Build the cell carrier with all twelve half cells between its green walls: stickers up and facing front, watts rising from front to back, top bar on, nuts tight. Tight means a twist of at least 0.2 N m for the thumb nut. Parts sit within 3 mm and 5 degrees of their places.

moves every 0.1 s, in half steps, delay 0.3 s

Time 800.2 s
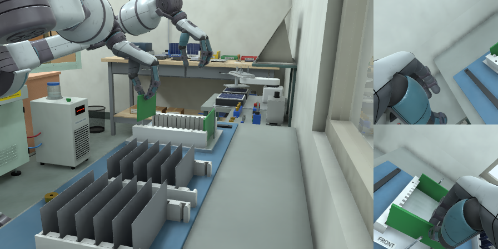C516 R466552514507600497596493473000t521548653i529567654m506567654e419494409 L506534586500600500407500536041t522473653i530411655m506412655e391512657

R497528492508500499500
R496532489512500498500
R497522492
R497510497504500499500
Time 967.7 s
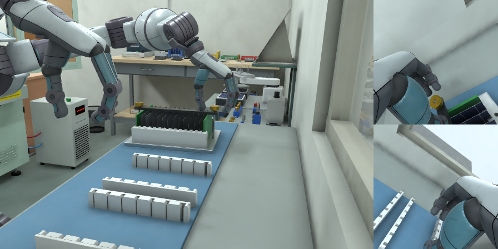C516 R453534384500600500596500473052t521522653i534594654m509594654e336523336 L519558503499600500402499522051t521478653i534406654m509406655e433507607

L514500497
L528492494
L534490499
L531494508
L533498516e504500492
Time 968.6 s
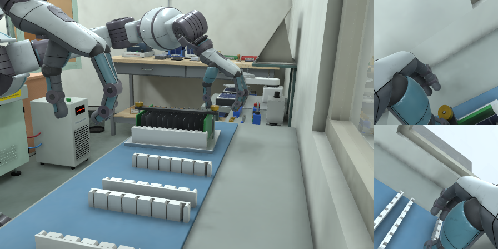C516 R453534384500600500596500473052t521522653i534594654m509594654e336523336 L527557504499600500402499522060t521486654i534406654m509405655e434508604

L497498450t506493500
L473500459
L460500476t505502501
L459498504t501504501
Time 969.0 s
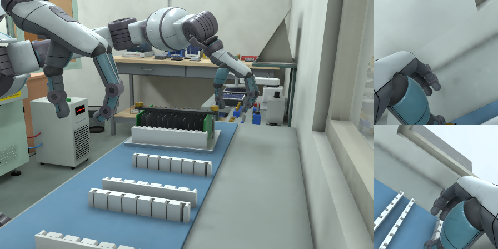C516 R453534384500600500596500473052t521522653i534594654m509594654e336523336 L533557500499600500403499522048t518474652i534406654m509405655e437508598

L466498525500502500500t499505500e482492540
L484500540t497504500e484492538
L502500548t494505500
L526502544t491503500
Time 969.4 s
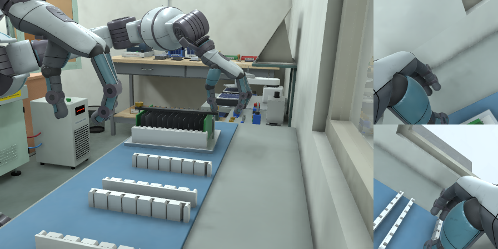C516 R453534384500600501596500473052t521522653i534594654m509594654e336523336 L526557496500600500402500522048t525474653i534406654m509405655e436508598

L542502530t491498499
L547504502t493493499
L540502475500500500500t497491499
L519500457t500494500
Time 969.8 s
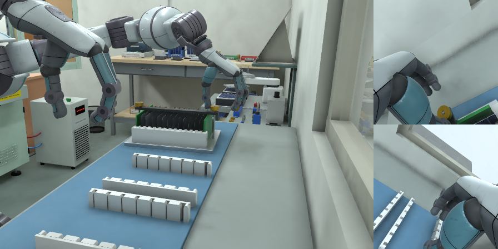C516 R452534384500600500596500473052t521522653i534594654m509594654e336523336 L527556504500600500403500523060t522486654i534406654m509405655e434507604

L496498453t502496500
L474500463t505499501e503488484
L460500476t507503501
L456500501t507507502
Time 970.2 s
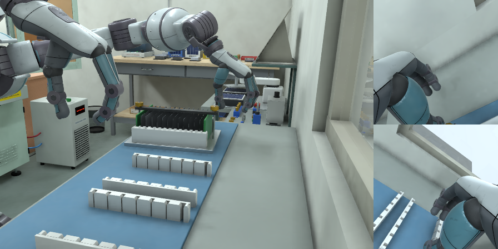C516 R453534384500600500596500473052t521522653i534594654m509594654e336523336 L533557500499600500403499523049t514475652i534406654m509405655e437509598

L461502522t505512502
L481500543t500513501
L500502549t497511501
L524502543t493507500e493502517
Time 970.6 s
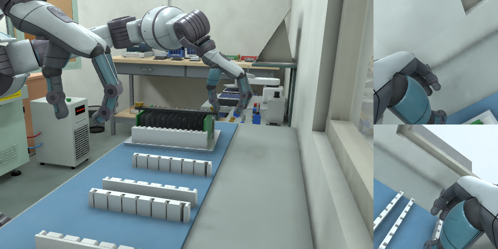C516 R453534383500600501596500473052t521522653i534594654m509594654e336523336 L526557496500600500403500523044t525470653i534406654m509405655e436507598

L542504528t492501500
L547504500t493496499
L539502478t496492499
L519502457t500490499
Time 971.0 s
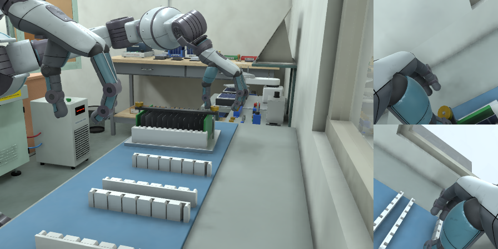C516 R453534384500600500596500473052t521522653i534594654m509594654e336523336 L526557503500600500403500522061t526487654i534406654m509405655e434508604

L498500452t504490500
L475500458t508493501e504488482
L458500472t511499501
L454498497t510505502
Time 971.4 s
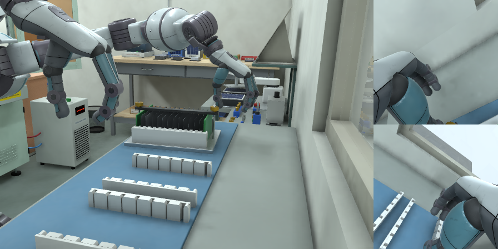C516 R453534384500600500596500473052t521522653i534594654m509594654e336523336 L533557500499600500403499523053t512479652i534406654m509405655e437509599

R498500501 L461500522t506510502
L481500543t503509501
L502502548t498509501
L525504542t494507500
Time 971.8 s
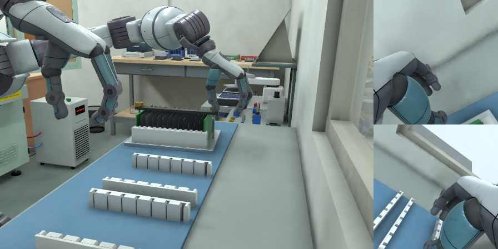C516 R453534383500600501596500473052t521522653i534594654m509594654e336523336 L526557496500600500403500523045t525471653i534406654m509405655e436507598

L542504528e501502497
L546506503t492495499
L541506479t494489500
L521506458t498487500
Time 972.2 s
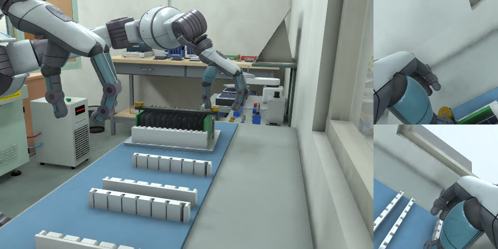C516 R453534384500600500596500473052t521522653i534594654m509594654e336523336 L526556503500600500403500523060t529486654i534406654m509405655e434508604

L500504451t503487500
L476502456t507492500
L460500470t510498501
L455500499t507503501e488488526
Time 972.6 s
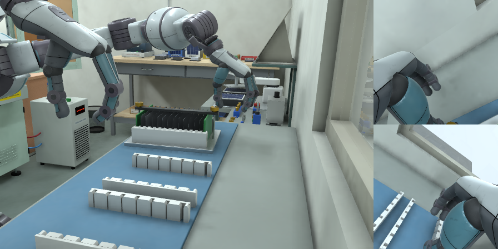C516 R453534384500600500596500473052t521522653i534594654m509594654e336523336 L533557501499600500403499523053t512479653i534406654m509405655e436508599

L460500525t505508501e484488538
L469500539t501507501
L477502538t496509500
L488502526t494507500
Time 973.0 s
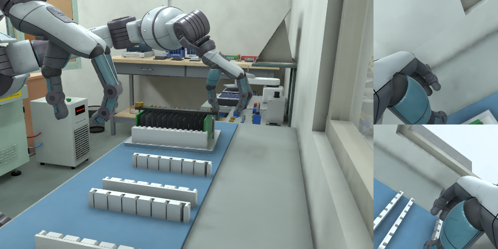C516 R453534383500600501596500473052t521522653i534594654m509594654e336523336 L526557496500600500403500523044t525470653i534406654m509405655e437507598

Lt495504500
Lt498500500
hold
Lt500498500
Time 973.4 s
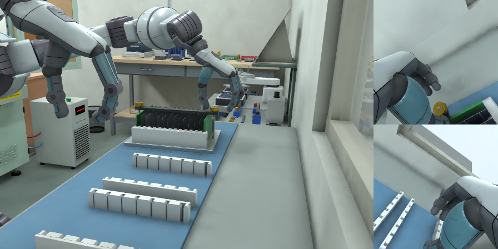C516 R453534384500600500596500473052t521522653i534594654m509594654e336523336 L522557502500600500403500522053t523479653i534406654m509405655e433507605

L502500499
L504500499
L509500501
L516500509
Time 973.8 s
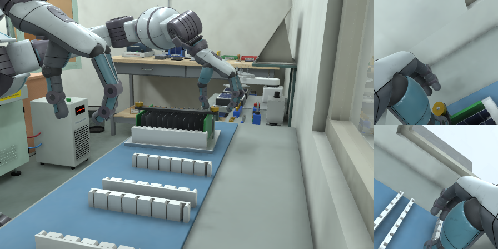C516 R453534384500600500596500473052t521522653i534594654m509594654e336523336 L522557502500600500403500523053t521479653i534406654m509405655e433507605

L527500516
L540500518
L547502507t499496500
L548504485t500493500e514500463
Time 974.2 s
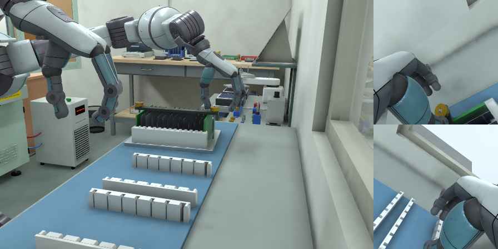C516 R453534384500600500596500473052t521522653i534594654m509594654e336523336 L524557503500600500403500523055t522481653i534406654m509405655e434507605

L532506463t502492500
L509502448t504493499
L485502450t506496500
L464498464t505500500
